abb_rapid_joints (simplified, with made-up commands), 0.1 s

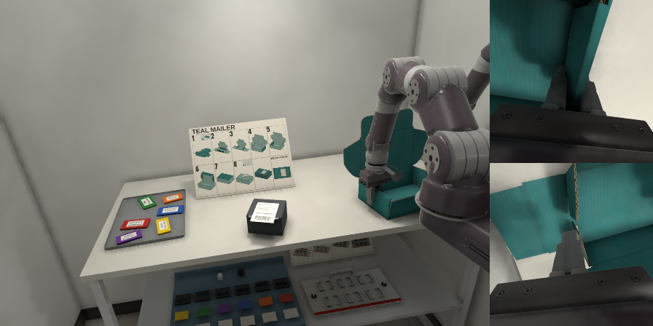R joints 9 39 19 94 22 33 -30, 464 -205 121, -2 21 -98, -4 98 21, 0. L joints -16 48 28 83 3 21 15, 458 73 32, 0 -2 -100, -4 100 -2, 18. Torso joints 809. Base. Camera -391 717 659, 89 -19 -41, -25 -96 -9
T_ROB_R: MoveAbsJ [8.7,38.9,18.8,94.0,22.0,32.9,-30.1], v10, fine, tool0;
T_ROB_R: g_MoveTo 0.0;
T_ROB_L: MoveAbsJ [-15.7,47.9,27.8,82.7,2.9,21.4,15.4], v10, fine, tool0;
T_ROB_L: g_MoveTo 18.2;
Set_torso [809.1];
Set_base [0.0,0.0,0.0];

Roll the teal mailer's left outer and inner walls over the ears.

T_ROB_R: MoveAbsJ [8.9,39.2,18.6,93.6,22.1,33.4,-30.1], v20, fine, tool0;
T_ROB_L: MoveAbsJ [-16.3,49.0,27.6,81.9,0.2,21.8,18.6], v50, fine, tool0;
T_ROB_L: g_MoveTo 9.6;
Set_base [-0.1,-0.1,0.0];
